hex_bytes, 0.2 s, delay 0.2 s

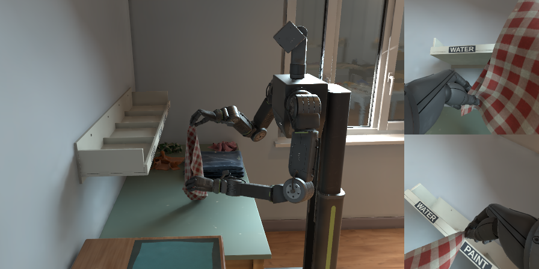R -54 460 1559, -77 57 -28, -54 -82 -19, 0, tips 12 36 105, 17 42 105, 4 38 105, -10 38 102, -23 40 92. L -75 692 1434, -76 41 50, 63 63 45, 0, tips 12 -32 106, 18 -44 106, 3 -43 107, -10 -38 103, -23 -40 92. Base. Camera 867, -1 31 95, 100 2 0

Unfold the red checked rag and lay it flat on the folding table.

800800800800800800FFF8008008008008008008008008008008008008008008007F77E67E18047F9818FFF800800800800800800800800800800800800800800800800800800
